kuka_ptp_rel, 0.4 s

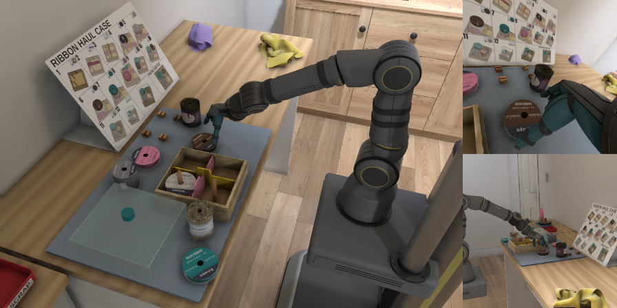R joints 6 -1 10 120 -46 30 102, 510 -13 61, 34 23 -91, 57 -82 0, 58, tips 13 -10 103, 13 85 105, 5 37 62. Torso joints 386. Base. Camera 180 770 749, 24 -70 -67, -95 -32 0

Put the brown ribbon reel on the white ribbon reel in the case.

PTP_REL {A1 -1.24, A2 4.57, A3 0.07, A4 -0.19, A5 -8.14, A6 -1.46, A7 9.22}
GRIP(51.9)
SET_thumb({thumb_x 0.0, thumb_y 7.1, thumb_z 1.0})
SET_index({index_x 0.0, index_y -5.6, index_z 1.5})
